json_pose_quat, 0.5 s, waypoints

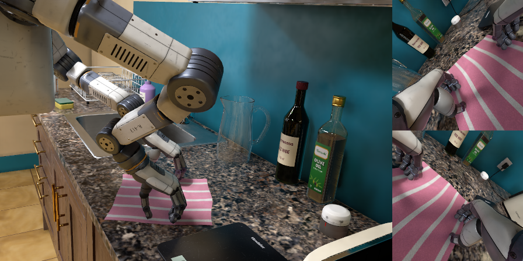R 313 -107 15, 0 0 -100, 93 -37 0, 37, tips 15 21 124, 21 72 125, 4 72 125, -12 73 122, -28 75 109. L 401 57 15, 0 0 -100, -82 57 0, 35, tips 15 -22 124, 21 -71 125, 4 -73 125, -12 -73 122, -27 -75 109. Camera -14 -786 466, 49 82 -31, 87 -49 7
{"right": {"position": [0.313, -0.107, 0.015], "rotation": [0.000, 0.827, 0.562, -0.001], "gripper": 0.037, "thumb": [0.015, 0.021, 0.124], "index": [0.021, 0.072, 0.125], "middle": [0.004, 0.072, 0.125], "ring": [-0.012, 0.073, 0.122], "little": [-0.028, 0.075, 0.109]}, "left": {"position": [0.401, 0.057, 0.015], "rotation": [0.002, 0.463, -0.886, 0.001], "gripper": 0.035, "thumb": [0.015, -0.022, 0.124], "index": [0.021, -0.071, 0.125], "middle": [0.004, -0.073, 0.125], "ring": [-0.012, -0.073, 0.122], "little": [-0.027, -0.075, 0.109]}}

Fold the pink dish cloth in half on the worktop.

{"right": {"position": [0.313, -0.107, 0.011], "rotation": [0.000, 0.827, 0.562, -0.003], "gripper": 0.025, "thumb": [0.015, 0.026, 0.124], "index": [0.021, 0.066, 0.125], "middle": [0.004, 0.066, 0.125], "ring": [-0.012, 0.066, 0.122], "little": [-0.028, 0.068, 0.109]}, "left": {"position": [0.400, 0.059, 0.010], "rotation": [0.003, 0.464, -0.886, -0.005], "gripper": 0.026, "thumb": [0.015, -0.027, 0.124], "index": [0.021, -0.066, 0.125], "middle": [0.004, -0.067, 0.125], "ring": [-0.012, -0.066, 0.122], "little": [-0.028, -0.068, 0.109]}}
